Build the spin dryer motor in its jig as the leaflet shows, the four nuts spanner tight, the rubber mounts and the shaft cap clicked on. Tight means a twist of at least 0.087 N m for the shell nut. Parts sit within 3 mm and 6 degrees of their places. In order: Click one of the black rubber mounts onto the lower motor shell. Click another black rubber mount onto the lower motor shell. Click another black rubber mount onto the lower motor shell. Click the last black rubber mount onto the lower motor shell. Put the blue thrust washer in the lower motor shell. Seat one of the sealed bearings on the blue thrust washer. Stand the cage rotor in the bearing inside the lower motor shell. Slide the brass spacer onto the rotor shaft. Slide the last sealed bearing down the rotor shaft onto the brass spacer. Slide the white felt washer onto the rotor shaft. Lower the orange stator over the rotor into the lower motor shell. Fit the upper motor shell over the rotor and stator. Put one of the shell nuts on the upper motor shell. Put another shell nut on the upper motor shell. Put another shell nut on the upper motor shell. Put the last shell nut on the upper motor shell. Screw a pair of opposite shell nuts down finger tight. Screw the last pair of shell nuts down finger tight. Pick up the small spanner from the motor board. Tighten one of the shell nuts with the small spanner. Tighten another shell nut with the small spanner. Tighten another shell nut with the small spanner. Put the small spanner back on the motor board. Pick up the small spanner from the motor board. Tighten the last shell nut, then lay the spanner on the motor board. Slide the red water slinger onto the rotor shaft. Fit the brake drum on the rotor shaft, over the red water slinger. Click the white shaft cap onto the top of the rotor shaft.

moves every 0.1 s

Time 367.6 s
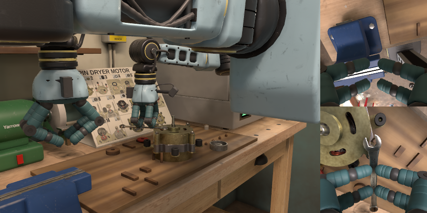C511 R485555443500600501489501401003t519491609i519510609m481509609r481491609e550506482 L455540367500600500584500554010t519513609i519487609m481487609r481513609e472488292

R500518444499460500500
R501521445499460500500
R501522445500460500500
R501523445500460500500
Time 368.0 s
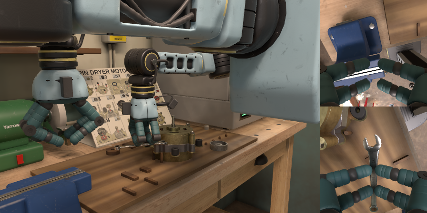C511 R485562424500600501536501407003t519491609i519510609m481509609r481491609e543508473 L455540367500600500584500554010t519513609i519487609m481487609r481513609e472488292

R500527449499463500500
R500531456499468501500
R501532470499478501500
R502529483500487501500
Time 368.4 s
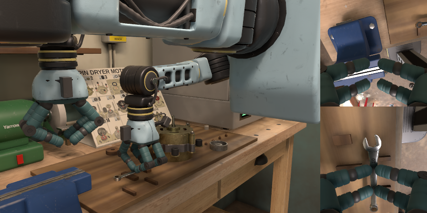C511 R485572408500600501570500428003t519491609i519510609m481509609r481491609e538511463 L455540367500600500584500554010t519513609i519487609m481487609r481513609e472488292

R502519493
R501509498500498501500t500507495m500490493r500508495
hold
hold
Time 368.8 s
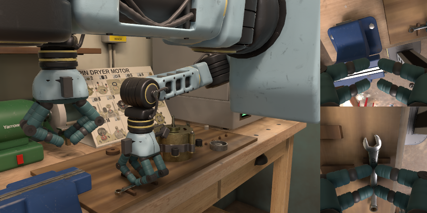C511 R485577406500600501573501432003t519491609i519510609m481509609r481491609e537513461 L455540367500600500584500554010t519513609i519487609m481487609r481513609e472488292

hold
R501500500499500500500t500504497i500495497m500495496r500504497
R501498500t500499500i500500499m500500499r500500499
R502493501t500498500i500502500m500502500r500498500
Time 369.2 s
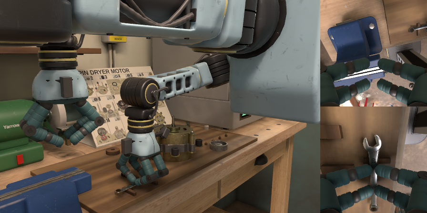C511 R485577406500600500573500432003t519490609i519510609m481509609r481491609e537513461 L455540367500600500584500554010t519513609i519487609m481487609r481513609e472488292

R502486502t500495500i500505500m500505500r500495500
R501476508500497500500m500506500
R501468517500494500500r500496500
R500467532500488500500
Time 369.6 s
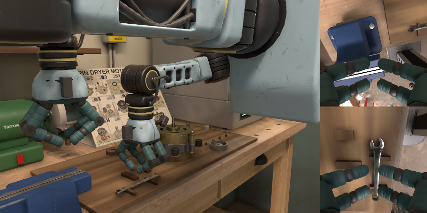C511 R485568410499600500576500435012t519486609i519514609m481514609r481486609e538510464 L455540367500600501584500554010t519513609i519487609m481487609r481513609e472488292

R500471545500483500500
R499476555500480499500
R499478559500478499500
R500480559500478500500
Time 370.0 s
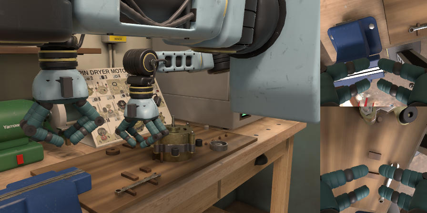C511 R484560428500600499589500455013t519486609i519515609m481515609r481486609e543504475 L455540367500600500584500554010t519513609i519487609m481487609r481513609e472488292

R500482559500478500500
R500486559501478500500
R499490560501478500500
R499495559501477500500
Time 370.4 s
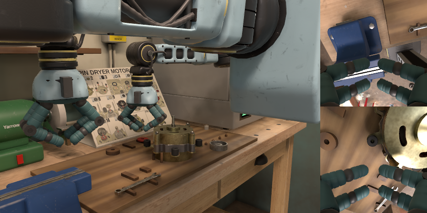C511 R483555449500600499598500481013t519486609i519515609m481515609r481486609e550500484 L455540367500600501584500554010t519513609i519487609m481487609r481513609e473488292

R499498559501477500500
R500501559501478500500
R500503559500478500500
R500511556500479500500
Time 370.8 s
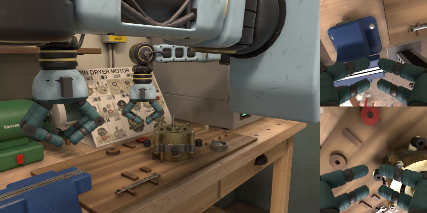C511 R482556469500600499600500507013t519486609i519515609m481515609r481486609e556498489 L455540367500600500584500554010t519513609i519487609m481487609r481513609e473488292

R500521552500480501500
R500534543501484501500
R500541533501488501500
R501540522501492501500
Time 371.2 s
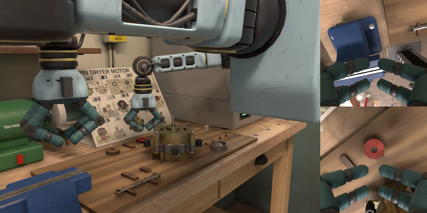C511 R482567484501600499597500526013t519486609i519515609m481515609r481486609e557501489 L455540367500600500584500554010t519513609i519487609m481487609r481513609e473488292

R501532514501494501500
R501520507
hold
hold
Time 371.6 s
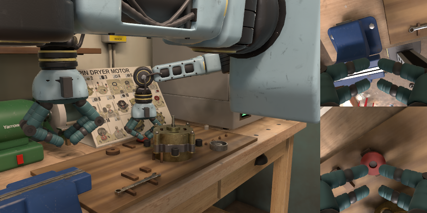C511 R481574486500600499596500529013t519486609i519515609m481515609r481486609e557504488 L455540367500600500584500554010t519513609i519487609m481487609r481513609e473488292

hold
hold
Rt500489501i500511501m500511501r500489501
hold
hold
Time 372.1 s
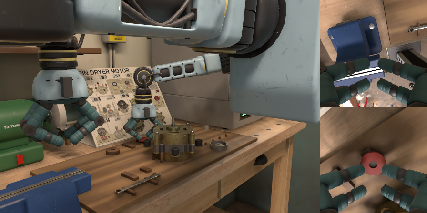C511 R481574486500600500596500529027t519478610i519521610m481521610r481479610e557504488 L455540367500600500584500554010t519513609i519487609m481487609r481513609e473488292

hold
hold
hold
R501501500501500500500
R501503500
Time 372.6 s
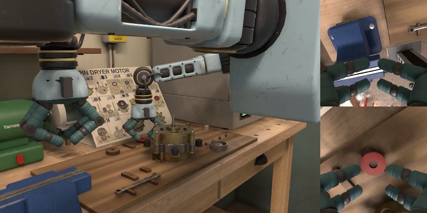C511 R481574486500600500596500529035t519475610i519526610m481526610r481475610e557504488 L455540367500600500584500554010t519513609i519487609m481487609r481513609e473488292

R501505500
R502506500500499500500
hold
R502502500
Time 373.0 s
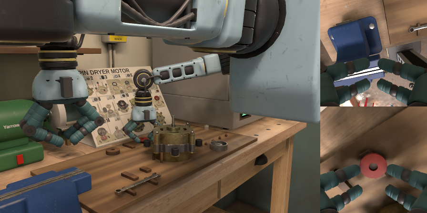C511 R481576486500600500595500530035t519475610i519526610m481526610r481475610e557505488 L455540367500600500584500554010t519513609i519487609m481487609r481513609e473488292

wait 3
R501499500t500504499i500496499m500496499r500504499
R501498500
R501499500t500504499r500504499
Rt500499500i500499500m500495500r500505500
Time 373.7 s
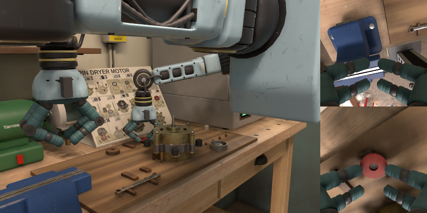C511 R481576486500600500595500530028t519478609i519523609m481523609r481478609e557505487 L455540367500600500584500554010t519513609i519487609m481487609r481513609e473488292

Rt500499500m500495500r500505500
Rm500495500r500505500
Rm500495500r500505500
Rm500495500r500505500
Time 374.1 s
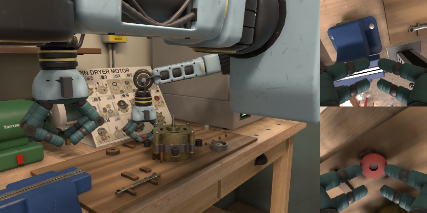C511 R481576486500600500595500530029t519477609i519522609m481517609r481483609e556505487 L455540367500600500584500554010t519513609i519487609m481487609r481513609e473488292

Rm500495500r500505500
Rm500495500r500505500
Rm500495500r500505500
Rm500495500r500505500
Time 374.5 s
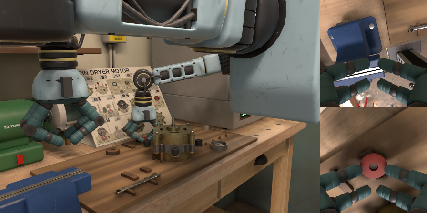C511 R481576486500600500595500530029t519477609i519522609m481511609r481489609e556505487 L455540367500600500584500554010t519513609i519487609m481487609r481513609e473488292

Rm500495500r500505500
Rm500495500r500505500
Ri500498499m500499499r500501499
Rt500503499i500495498m500498498r500502498
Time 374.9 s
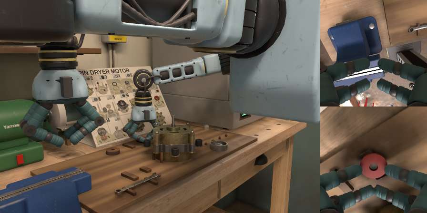C511 R481576486500600500595500530029t519477609i519522609m481507610r481493609e556505487 L455540367500600500584500554010t519513609i519487609m481487609r481513609e473488292

Rt500505498i500492497m500495496r500504496
Rt500505498i500492497m500494496r500505496
R502493499i500492496
R503485498499500500500
